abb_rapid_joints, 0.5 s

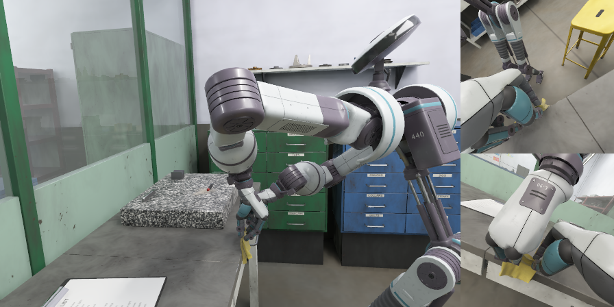R joints 77 -1 -93 115 9 -73 73, 369 413 894, 5 34 -94, 68 67 28, 0, tips 22 49 153, 26 69 155, 9 56 78. L joints 46 105 -52 138 92 -64 -99, 320 459 901, 27 31 -91, 66 63 41, 0, tips 22 -48 151, 25 -69 153, 9 -56 78. Torso joints 473. Camera -533 1104 1401, 80 -56 -19, -58 -81 -4
T_ROB_R: MoveAbsJ [76.5,-1.3,-93.4,115.2,9.0,-72.7,73.1], vmax, fine, tool0;
T_ROB_R: g_MoveTo 0.0;
T_ROB_R: Set_thumb [22.0,48.8,153.5];
T_ROB_R: Set_index [25.7,69.0,155.4];
T_ROB_R: Set_middle [9.0,56.1,78.3];
T_ROB_L: MoveAbsJ [45.6,104.9,-51.5,138.5,91.5,-63.6,-99.2], vmax, fine, tool0;
T_ROB_L: g_MoveTo 0.0;
T_ROB_L: Set_thumb [21.8,-48.4,151.0];
T_ROB_L: Set_index [25.0,-69.3,152.7];
T_ROB_L: Set_middle [8.9,-55.7,78.4];
Set_torso [472.6];

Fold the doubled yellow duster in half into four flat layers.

T_ROB_R: MoveAbsJ [77.5,-2.4,-92.2,110.2,10.9,-68.9,71.7], vmax, fine, tool0;
T_ROB_R: g_MoveTo 0.6;
T_ROB_R: Set_thumb [23.0,62.2,148.8];
T_ROB_R: Set_index [27.3,55.6,150.6];
T_ROB_R: Set_middle [9.0,56.1,78.2];
T_ROB_L: MoveAbsJ [45.5,102.4,-49.6,134.4,90.8,-66.1,-100.5], vmax, fine, tool0;
T_ROB_L: Set_thumb [22.2,-52.7,149.7];
T_ROB_L: Set_index [25.8,-64.1,150.9];
